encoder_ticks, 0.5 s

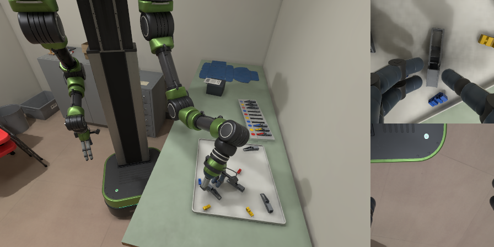R joints -4 -47 121 0 -105 -2, 117 -215 652, 15 3 -99, 98 9 15, 126, tips 0 -75 146, 12 74 147, -12 74 147. L joints 17 29 83 38 -103 110, 629 329 857, -2 5 -100, 43 -90 -5, 20, tips 0 19 145, 12 -18 146, -12 -18 146. Torso joints 557. Base. Camera 1002 104 1476, -76 22 -62, 25 97 3
2005,1519,3420,2050,848,2027,126,0,-75,146,12,74,147,-12,74,147,2242,2379,2994,2475,879,3303,20,0,19,145,12,-18,146,-12,-18,146,557,0,0,2048

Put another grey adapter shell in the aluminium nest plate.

2005,1519,3420,2050,848,2027,126,0,-75,146,12,74,147,-12,74,147,2244,2372,2978,2477,900,3287,20,0,20,145,12,-17,146,-12,-18,146,557,0,0,2048
